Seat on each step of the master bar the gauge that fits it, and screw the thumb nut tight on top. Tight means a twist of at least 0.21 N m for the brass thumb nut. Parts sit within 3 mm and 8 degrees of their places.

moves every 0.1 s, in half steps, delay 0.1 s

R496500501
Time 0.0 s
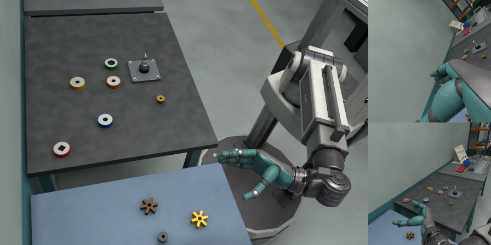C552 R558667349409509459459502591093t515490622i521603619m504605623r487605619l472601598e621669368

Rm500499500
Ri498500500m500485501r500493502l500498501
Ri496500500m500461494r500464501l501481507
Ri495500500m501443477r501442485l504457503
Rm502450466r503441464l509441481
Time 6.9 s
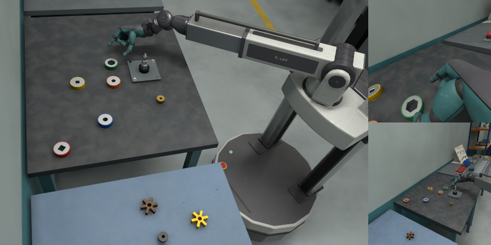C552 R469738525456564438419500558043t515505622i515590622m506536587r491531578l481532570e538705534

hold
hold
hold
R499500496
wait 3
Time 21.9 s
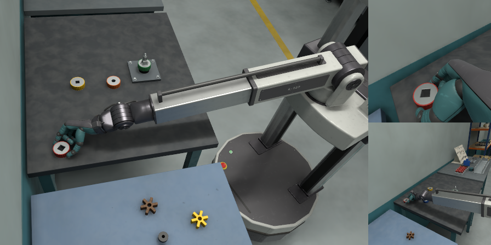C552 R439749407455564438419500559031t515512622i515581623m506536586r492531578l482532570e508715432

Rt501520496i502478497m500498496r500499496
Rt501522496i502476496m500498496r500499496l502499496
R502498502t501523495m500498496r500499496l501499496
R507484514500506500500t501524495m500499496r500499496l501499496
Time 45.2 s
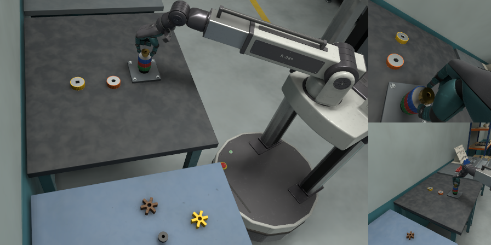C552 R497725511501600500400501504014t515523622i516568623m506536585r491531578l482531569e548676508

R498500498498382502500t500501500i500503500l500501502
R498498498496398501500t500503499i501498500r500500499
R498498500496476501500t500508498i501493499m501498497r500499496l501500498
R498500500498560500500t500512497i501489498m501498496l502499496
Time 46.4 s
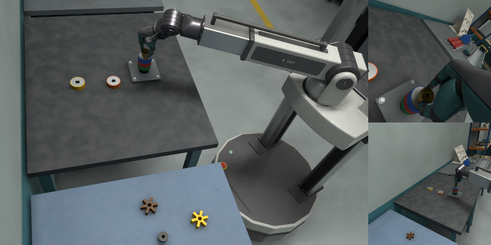C552 R497725511500600498452502588010t514524622i516566623m507532575r491529569l484530559e538676489

R498498498502618498500t501504499i500498499m500500501r500501500l500500501
R498498498502602498500t501500500i499500500m500501503r500501502
R496498499502524498500t501499500i499501500
R496500499500440498500r500500501
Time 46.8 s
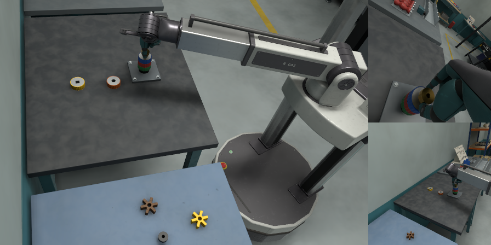C552 R497725511499600499508501600012t514522622i515567623m507533577r492529570l483530560e524676484

R500500498500394498500t501499500i500501500
R498500498500384500500t500497500i500503500
R498500498500382502500t500496500i500507500m500501503r500500502l500500503
R498500498500382502500t500497500i500506500r500501503
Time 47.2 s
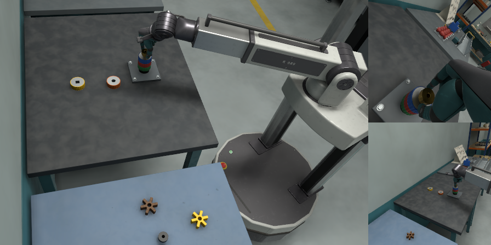C552 R497725511501600499435502576017t514520622i515570623m507533578r492529571l484530561e542676491

R498498498500384502500t501500500i500503500m500502504r500502505l499501507
R498498498500384502500t501504500i500493500m500502507r500502505l499502509
R498498498497384504500t500508500i500493500l499502507
R498498498497384504500t500510500i500493500
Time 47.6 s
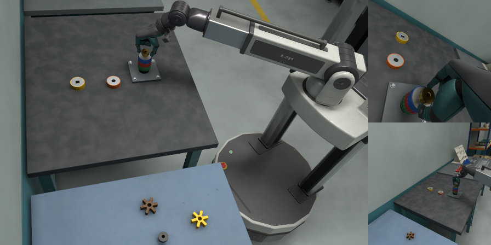C552 R497725511502600500400502504014t515522622i515568623m507536586r492531578l482531569e548676508

R498498498498382502500t500505500i500499500
R498498498496390501500t500503498i501495499
R498498500496428501500t500508497i502490498m500499497r500499496l501500498
Rt500512496i502486497m500498496l502499496
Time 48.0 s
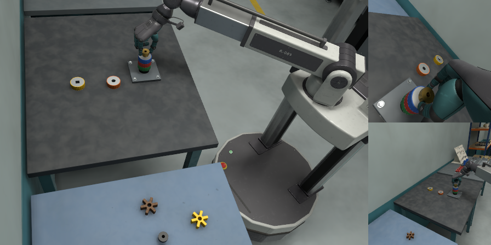C552 R497725510500600500422500438012t516524622i515567623m507536586r492531577l482532570e540676523

R498500498498494500500m500498496r500499496
Rm500498496r500499496l502499496
R498500500500508500500i502488498m500498496r500499496l501499496
R498500500500546500500m500499496r500499496l501499496
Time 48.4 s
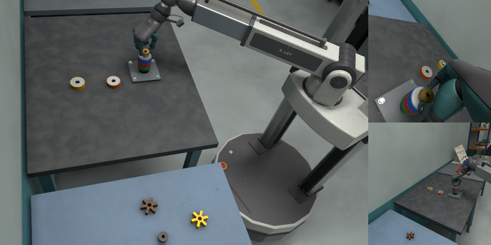C552 R497725510500600499422500437010t516524622i515566623m507533581r492530573l483530564e540676524

R498502500502588498500t499512497m500499496r500499496l501500496
R498502500502610498500m500499496r500499496
R498500500502616500500t501512497m500499496r500499496l500500498
R498500500502616502500m500499496r500499496l500500498
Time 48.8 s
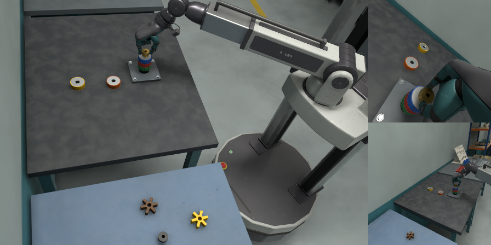C552 R497725511501600499400502503009t514525622i516566623m507532576r492529568l484530560e548676509

R498500500504616501500
R498500500504616501500m500500497r500500496l500501499
R498500500502616498500
R500500500502618498500
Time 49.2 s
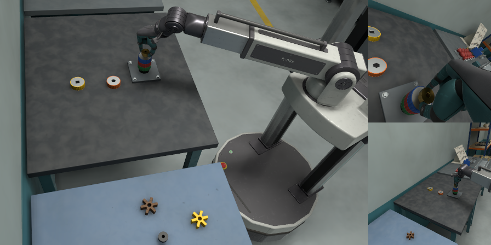C552 R497725511500600498435501576009t514524622i516566623m507532572r492528565l483531557e543676492

R500500500502618498500t503509498i501491498m500500499
R500500500502616498500t501503499i500497499r499500500
R498500498503600496500t500500499i500501500m500500501r500500501
R496500497503524496500t500499500m500500501
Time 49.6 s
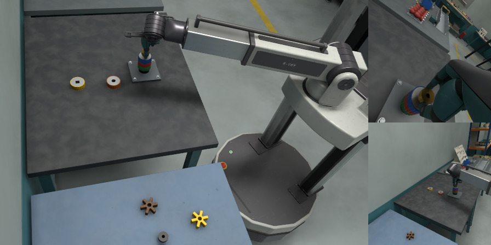C552 R497725511499600499509501600011t513523622i516567623m507532572r492528565l483531557e524676484

R496500497501440496500i500501500
R500500498500394498500t500499500i500501500
R500500498500384500500t500498500i500503500
R498500498500384500500t500497500i500503500
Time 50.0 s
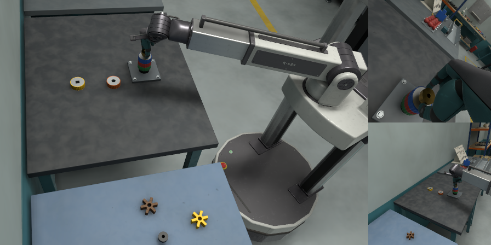C552 R497725511501600499452501588014t514521622i516569623m507532572r492528566l483531558e538676488

R498500498500384502500i500504500m500501503r500500502l500500502
R498498498500382502500t501500500m500500506r499501506l500500506
R498498498498382502500t501503500i499501500m499504514r499503512l499502513
R498498500498384502500t501507500i499496500
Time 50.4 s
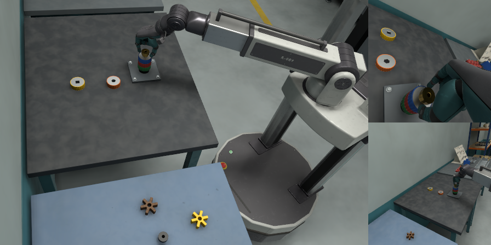C552 R497725510502600500403502524017t514520622i516573623m507533580r492529573l482531564e548676503

R498500500498384502500t501509500i500493500
R498500498498382502500t501501500i500497500
R498498498498396502500t500498500i500498500
R496498499498474502500t499505499i500496500m500500499r500500499l501500500
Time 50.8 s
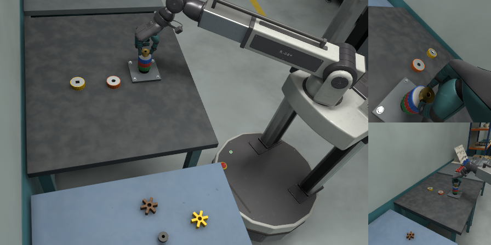C552 R497725510501600501415501448014t516523622i515569623m506536587r491531579l482533570e542676521

R496500499498560502500t500510498i501491499m500499497r500499496l501499497
R500500498498606500500t501514497i501489498m501498496l502499496
R500500498500616500500t503513497m501498496r500499496l502499496
R498500498502616500500t504514496i501487497m500498496r500499496l502499496
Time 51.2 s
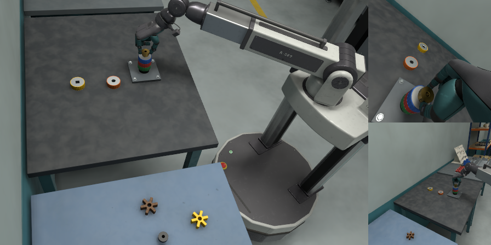C552 R497725511501600499400502504010t513525622i515567623m507534583r492531575l483531566e548676509

R498498498502616500500m500498496r500499496l501499496
R496498497502616500500m500499496r500499496l501499496
R496498497504616501500t505514497m500499496r500499496l501499496
R496498497504616501500i502488498m500499496r500499496
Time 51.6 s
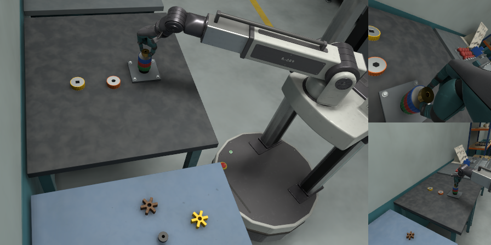C552 R497725511500600498435502576009t513525622i515566623m507533578r492529571l484530561e543676492

R498498498502616498500t504511498i501491499l500500499
R496498497502618498500t501504499i500497499m500500501r500500501l500500501
R496498497502602498500t500500499i500501500m500501503r500501502l500500502
R494498499502524498500t501500500
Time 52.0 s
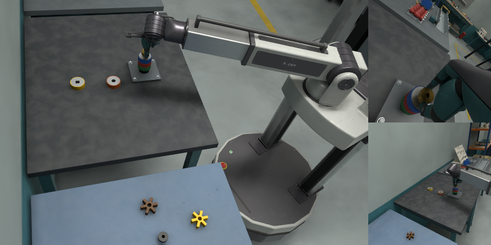C552 R497725511499600499509501600011t512523622i515567623m507532577r492529571l484530561e524676484

R496500499501440496500t501500500i500501500
R500500498500394498500t501499500i500501500
R500500498500384500500t500498500i500503500
R498500498500384500500i500502500
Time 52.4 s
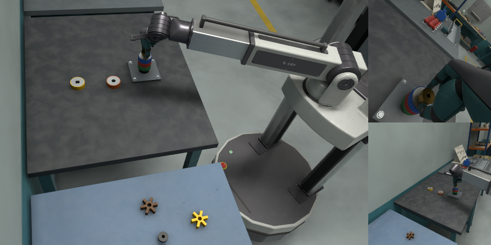C552 R497725511501600499452501588014t513522622i515569623m507533579r492529571l484530561e538676488

R496500497500384500500i500502500m500500501r500500501l500501501
R498500498500382502500t501500500i500502500m500501503r500501503l499501504
R498498498500382502500t502504500i500498500m499503508r499502506l499503509
R498498498498384502500t502507500i500495500l499502508
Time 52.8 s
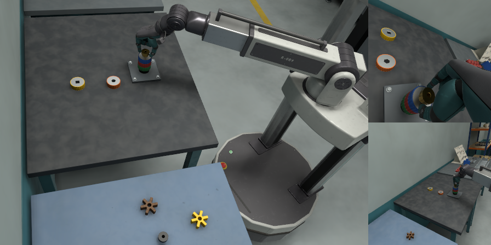C552 R497725510502600501403501524015t514522622i515570623m507534583r492530575l483531566e548676503

R498498498498384502500i500494500
R498500500498382502500t500503499i500497500m500501501
R498500500496390501500t500507498i501493499m500500498r500499497l500500499
R498498500496428501500t500512496i502488498m501498496r500499496l501499496
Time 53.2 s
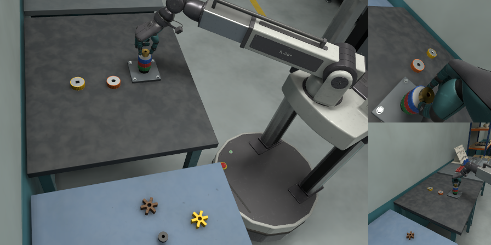C552 R497725510501600501416501446012t516524622i515567623m506536586r491532578l482532569e542676521

Rt500513496m501498496r500499496l502499496
R498498498498494500500t499514496i502487497m500498496r500499496l502500496
Rm500498496r500499496l501500496
R498500498500506500500m500499496r500499496l501499496
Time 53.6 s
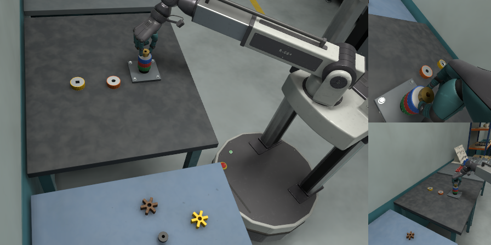C552 R497725510500600500423500436010t516525622i516566623m506533581r491530573l483531564e540676524

R498500500500546500500m500499496r500499496l501499496
R496500499500588498500m500499496r500499496l501500496
R498500500500610500500i501488498m500499496r500499496
R498500500502616500500m500499496r500499496l500500498
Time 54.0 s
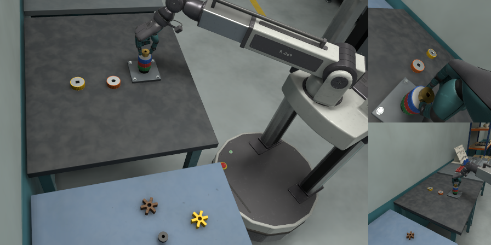C552 R497725511501600499402501483009t514525622i516566623m507532576r492529569l484531558e547676514

R498500500502616500500m500499496r500500496l500500499
R496500499504616501500
R498498500504616501500t503513497m500500497r500500496
R498498500504616499500
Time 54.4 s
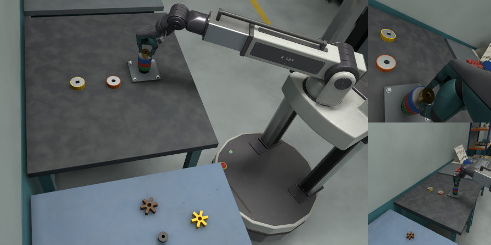C552 R497725511500600498421501561009t513524622i516565623m507531572r492529566l484531557e546676495

R500498500502616498500
R500498500502616498500t503511498i501492499m500501499
R500498498502616498500t501504499i500498499m500501500r500500499l500500501
R499498496503602496500t500501500i500501500m500500501r500500501l500500501
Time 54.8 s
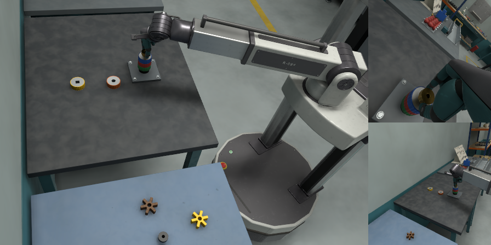C552 R497725511499600499492501600011t513523622i516566623m507532570r492528565l483531556e529676484

R498498498501524496500t500499500m500499501l500500501
R498500498501440496500i500501500l501500500
R500500498500394498500t500499500r500500499
R498500498500384498500t500497499i500503500
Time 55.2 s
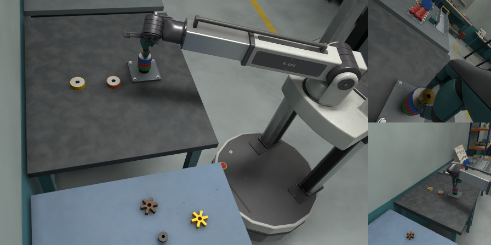C552 R497725511500600499472501596012t513522622i515568623m507532572r492528566l484531557e533676485

R498500498500382500500t501496500i500507500m500501503r500500503l500500502
R498502498500382502500t502498500i500506500m500502507r500501506l499500508
R498500498500382502500t502500500m500501505l499500507
R498500498500384502500t501504500i500493500m499504512r499503509l499502511
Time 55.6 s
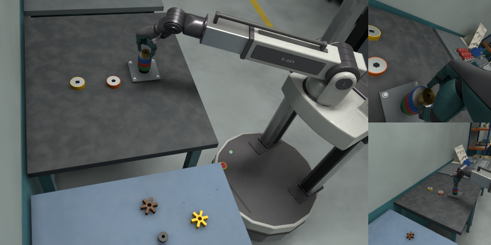C552 R497725511501600500410501543019t514519622i516574623m507533577r492529572l483530562e547676499

R498500498498384502500t501507500i500494500
R500500498498382502500t500510500i499494500
R498498498498382502500t500501500i500497500m500501502
R498498498498398502500t500504498i501495499r500500498
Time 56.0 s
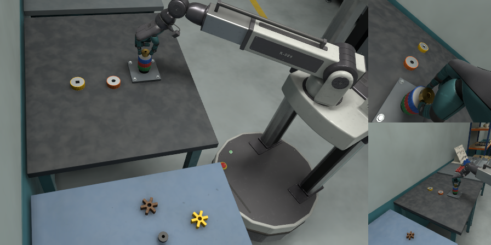C552 R497725510501600501407501463013t516524623i515568623m506536587r491532579l482532570e545676517

R496498499498474502500t500509497i502490498m500498496r500499496l501499497
R498500500498558500500t500513496i501488498l501499496
R500500500498604500500i501490498m500498496r500499496l502499496
R498500500500614500500m501498496r500499496l502500496
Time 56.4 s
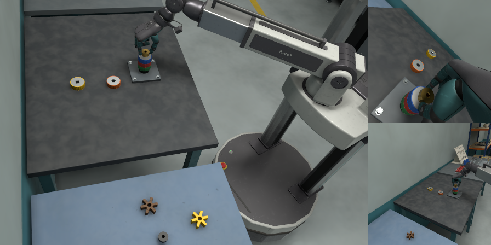C552 R497725511501600499401501483011t514524621i515566623m506534583r491531575l483531566e547676513

R498500500502616500500i501489498m501499496r500499496l501500496
R498498500502616500500t502511498i501489498m500499496r500499496l501499496
R498498500502616500500m500499496r500499496l500499496
R498498500502616498500t503512497m500499496r500499496
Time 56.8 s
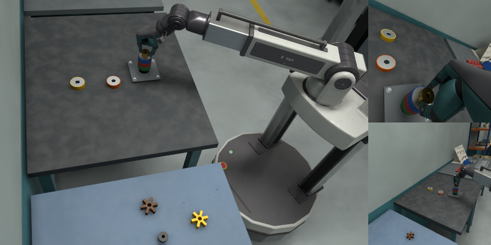C552 R497725511500600498421501561010t514524622i515566623m507533578r491529571l484530560e546676495

R498498500502616498500m500499496r500499496l500500498
R498498500502616498500t503509498i501492499
R500498498503618496500t501503500i500497500m500500501r500500501l500500501
R498498498503602496500t501500500i500501500m500501503
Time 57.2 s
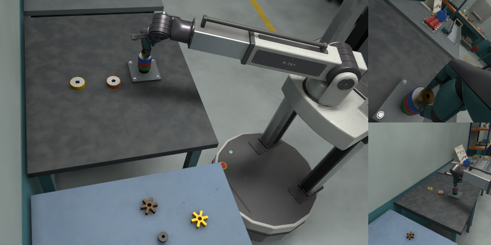C552 R497725511499600499492501600011t514523622i515566623m507532575r492529568l483530558e529676484

R496500497503524496500t500499500
R498500498501440496500i500501500m500500501
R500500498501394496500t500499500i500501500
R498500498500384498500t500497500i500503500
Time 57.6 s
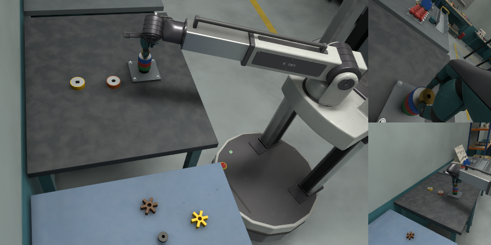C552 R497725511500600500472500596013t514522622i515568623m507533577r491529570l483530559e533676485

R498500498500382500500t500496500i500504500
R498500498498382502500m500500501r500501501l500500502
R498500498498382502500t501500500i500504500m500501503r500501503l500500504
R498500498500384502500t501504500i500499500m499504509r500502508l499502511
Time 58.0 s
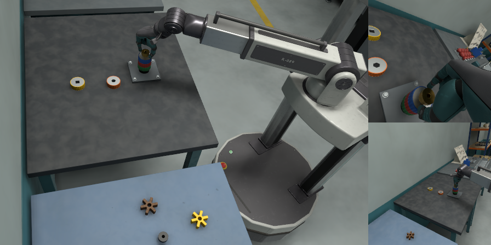C552 R497725510501600499410501544019t514519622i515572623m507533578r491529571l483530561e547676499

R500500498500384502500t501508500i500497500
R500500500498382502500t501510500i500493500
R498498500498382502500t501502500i500496500
R496498497498390502500t500499500i500496500m500500501
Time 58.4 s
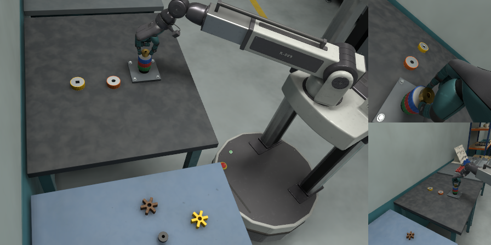C552 R497725510501600501407501463013t516524623i515568623m506536586r491531579l482532570e545676517

R496498497498428502500t499506498r500500499
R498500500496470499500t500512497i501493499m501499497r500499497l501500498
Rt500517495i501490498m501498496r500499496l501499496
Rt500515496m500498496r500499496l502499496
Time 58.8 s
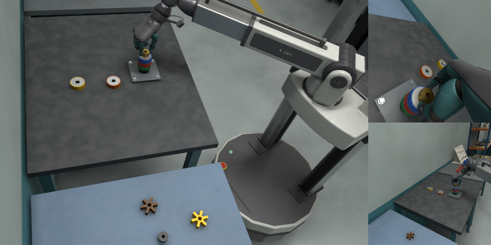C552 R497725510500600500423500436011t516525622i515567623m507535584r492531577l483531568e540676524

R496500497500506500500t499508498i501495499m500498496r500499496l501499496
R496500499502546500500t499509498i501494499m500498496r500499496l501499496
R498502500502588498500t499508498i501495499m500499496r500499496
R498500500502610500500t500510497m500499496r500499496l501500497
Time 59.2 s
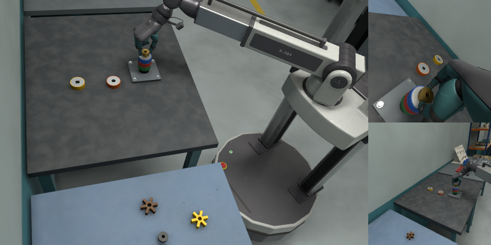C552 R497725511501600500407501463010t515525622i516567623m507533579r492529572l484530563e545676518

R498500500502616502500t501511498i501492499m500499496r500499496
R498500500502616502500t502512497i501491498m500499496r500499496l501500498
R498500500502616500500t502513497i501490498m500499496r500499496l500500498
R496500499504616501500i501489498m500500496r500500496
